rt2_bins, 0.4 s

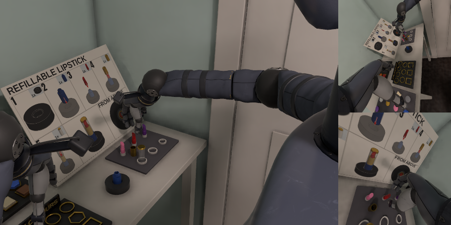R 716 -370 78, 5 -2 -100, 96 -28 5, 29, tips 15 25 124, 24 69 125, 6 69 125, -10 40 66, -21 39 59. L 473 75 231, 0 0 -100, -74 67 0, 96, tips 15 12 123, 21 -106 124, 4 -106 125, -13 -107 122, -28 -104 102. Base. Camera 16 292 662, 56 -67 -49, -77 -64 0

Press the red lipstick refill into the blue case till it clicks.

0 127 129 107 128 128 130 185 128 131 128 128 127 128 128 128 128 128 128 128 128 128 128 128 128 128 128 128 128 0 128 128 128 128 128 128 128 128 128 128 128 128 128 128 128 128 128 128
